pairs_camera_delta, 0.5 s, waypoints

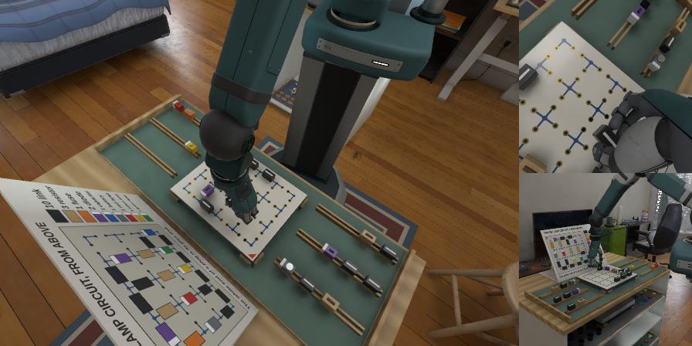R -72 47 562, -47 8 88, 54 82 21, 11, tips 18 51 119, 23 77 99, 5 78 105. Base. Camera 599, 5 -56 -83

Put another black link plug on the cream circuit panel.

position x=-24 y=-6 z=+3 rotation rx=+0.5 ry=-5.2 rz=-7.7 grip=-11 thumb thumb_x=+1 thumb_y=+9 thumb_z=-5 index index_x=+0 index_y=-2 index_z=+0 middle middle_x=+0 middle_y=-2 middle_z=+0 | base forward=+0 left=+0 turn_left=+0.0
